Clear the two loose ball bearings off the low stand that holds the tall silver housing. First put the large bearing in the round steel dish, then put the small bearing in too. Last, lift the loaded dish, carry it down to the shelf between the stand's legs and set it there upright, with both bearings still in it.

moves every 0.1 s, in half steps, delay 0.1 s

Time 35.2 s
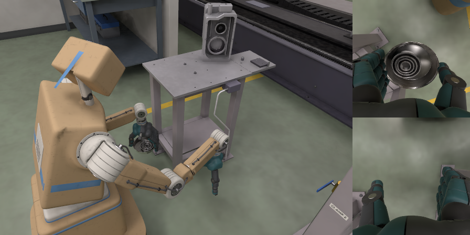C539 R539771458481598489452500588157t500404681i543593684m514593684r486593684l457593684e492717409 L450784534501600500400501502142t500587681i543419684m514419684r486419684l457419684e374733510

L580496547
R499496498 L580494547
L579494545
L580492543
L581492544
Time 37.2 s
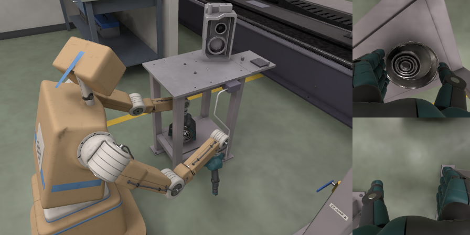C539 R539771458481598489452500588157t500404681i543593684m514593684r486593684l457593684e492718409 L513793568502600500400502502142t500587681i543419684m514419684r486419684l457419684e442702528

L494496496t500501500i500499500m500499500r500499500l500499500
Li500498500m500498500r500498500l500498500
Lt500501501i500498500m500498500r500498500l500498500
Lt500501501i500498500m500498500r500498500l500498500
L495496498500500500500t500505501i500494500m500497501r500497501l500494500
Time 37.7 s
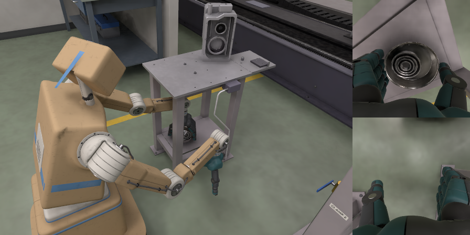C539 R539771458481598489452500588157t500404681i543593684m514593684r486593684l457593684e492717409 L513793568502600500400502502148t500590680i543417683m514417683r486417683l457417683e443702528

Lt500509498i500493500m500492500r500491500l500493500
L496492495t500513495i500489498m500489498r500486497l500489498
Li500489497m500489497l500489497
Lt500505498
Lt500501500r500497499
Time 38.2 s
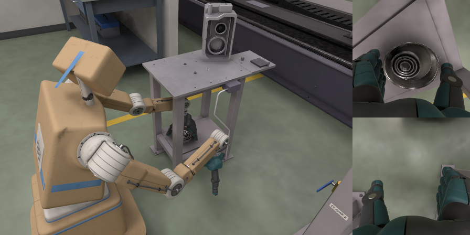C539 R539771458481598489452500588157t500404681i543593684m514593684r486593684l457593684e492717409 L513794568501600500400501502156t500601678i543405682m514405682r486405682l457405682e443702528

hold
hold
hold
Lt500499500
hold
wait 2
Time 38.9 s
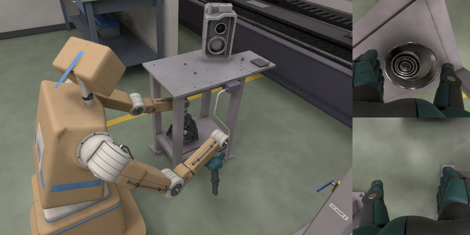C539 R539771458481598489452500588157t500404681i543593684m514593684r486593684l457593684e492717409 L513794568501600500400501502156t500601678i543402681m514402681r486402681l457402681e443702528

hold
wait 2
L497476499
L496456502
L485442495
L472436485
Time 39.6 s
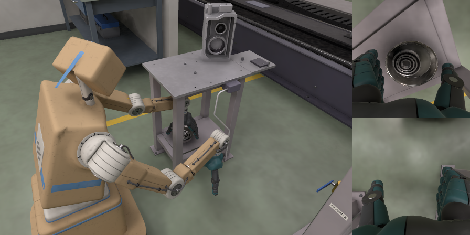C539 R539771458481598489452500588157t500404681i543593684m514593684r486593684l457593684e492717409 L513790569502600500400502502156t500601677i543402681m514402681r486402681l457402681e441703529

L453448470
L425472455
L406492446
L402498447
L405498448
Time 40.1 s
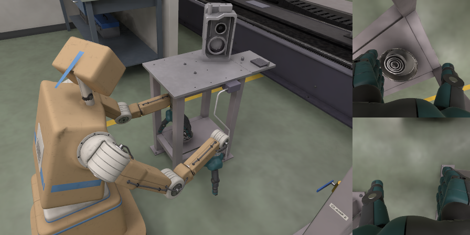C539 R539771458481598489452500588157t500404681i543593684m514593684r486593684l457593684e492717409 L497779560503600501400503502156t500601677i543402681m514402681r486402681l457402681e419719527

L402496447
L400496446
L399496449
L401498448
L404498447
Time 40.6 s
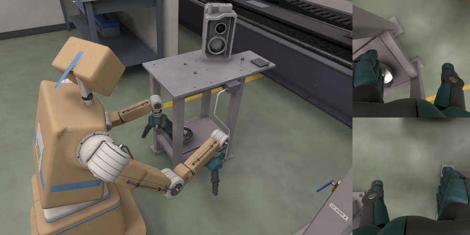C539 R539771458481598489452500588157t500404681i543593684m514593684r486593684l457593684e492717409 L473779547503600501400503502156t500601677i543402681m514402681r486402681l457402681e392729520

L422496452
L444496465
L468498481
hold
hold
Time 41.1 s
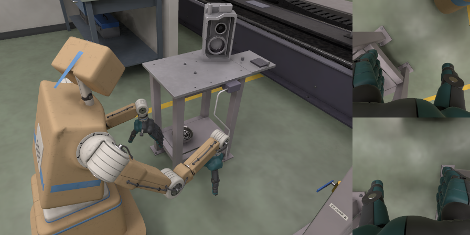C539 R539771458481598489452500588157t500404681i543593684m514593684r486593684l457593684e492717409 L453778535502600500400502502156t500601677i543402681m514402681r486402681l457402681e374732513

hold
hold
hold
hold
L500498500
hold
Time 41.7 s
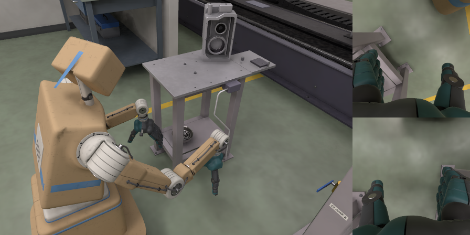C539 R539771458481598489452500588157t500404681i543593684m514593684r486593684l457593684e492717409 L453779535501600500400501502156t500601677i543402681m514402681r486402681l457402681e374732513

hold
L500496500
hold
hold
hold
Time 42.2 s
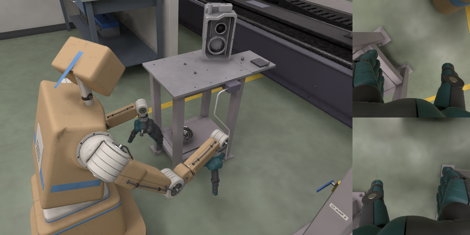C539 R539771458481598489452500588157t500404681i543593684m514593684r486593684l457593684e492717409 L453779535501600500400501502156t500601677i543402681m514402681r486402681l457402681e374732513

hold
hold
hold
hold
hold
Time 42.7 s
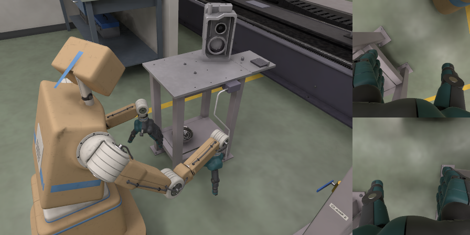C539 R539771458481598489452500588157t500404681i543593684m514593684r486593684l457593684e492717409 L453779535501600500400502502156t500601677i543402681m514402681r486402681l457402681e374732513

done
